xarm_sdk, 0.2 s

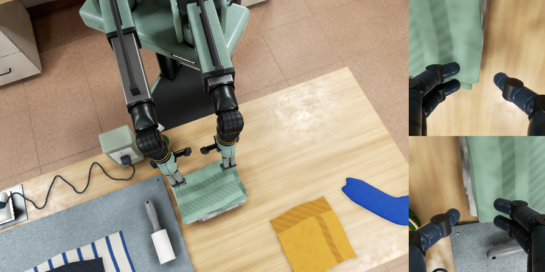R 538 308 994, 5 25 -97, 71 67 21, 40, tips 0 -29 146, 12 28 146, -12 28 146. L 423 423 994, 12 -1 -99, -70 -71 -8, 40, tips 0 29 145, 12 -28 146, -12 -28 147. Camera 700 507 2008, -30 -16 -94, -41 91 -2
right.set_servo_cartesian([537.9, 307.7, 994.2, 167.7, -8.1, 135.0])
right.set_gripper_position(269)
right.move_thumb(0.0, -29.1, 145.6)
right.move_index(11.5, 27.9, 146.4)
right.move_middle(-11.5, 28.1, 146.3)
left.set_servo_cartesian([422.6, 422.8, 994.4, -175.2, -5.2, -44.9])
left.set_gripper_position(269)
left.move_thumb(0.0, 29.1, 145.4)
left.move_index(11.5, -28.0, 146.5)
left.move_middle(-11.5, -27.9, 146.6)

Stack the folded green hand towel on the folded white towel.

right.set_servo_cartesian([536.1, 306.0, 1028.8, 168.3, -8.0, 135.4])
right.move_thumb(0.0, -29.5, 145.5)
right.move_index(11.5, 28.0, 146.3)
right.move_middle(-11.5, 28.2, 146.2)
left.set_servo_cartesian([420.7, 421.1, 1028.5, -175.9, -5.0, -44.9])
left.move_thumb(0.0, 29.0, 145.4)
left.move_index(11.5, -27.9, 146.5)
left.move_middle(-11.5, -28.4, 146.7)
